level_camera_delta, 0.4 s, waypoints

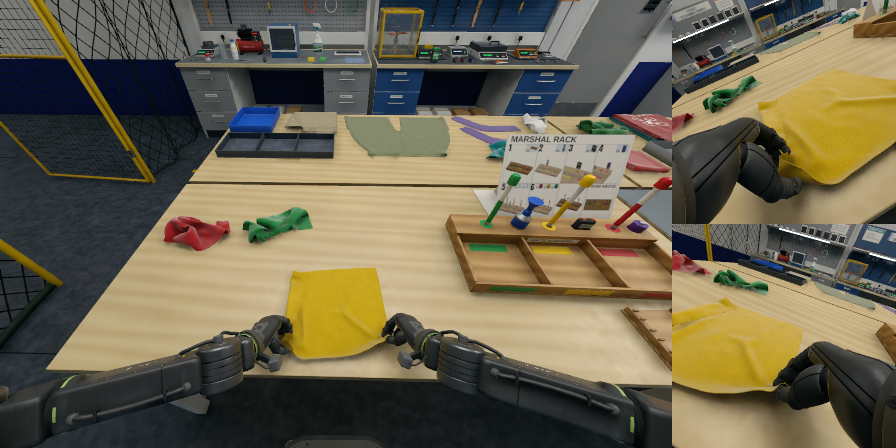R 122 607 223, -42 91 1, 1 0 100, 0, tips 13 37 104, 18 46 105, 3 45 104, -11 40 102, -23 42 92. L -118 613 219, 34 94 0, -2 0 -100, 30, tips 13 -18 104, 18 -61 105, 3 -60 105, -10 -61 102, -23 -62 92. Base. Head 0 45. Camera 635, 0 71 71, 100 0 0

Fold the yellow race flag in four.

R500500500t501509497i499493498m500499500r500500500l500500500 L488465501500500501504t500502500i500498500m500498500r500498500l500498500 B500500500
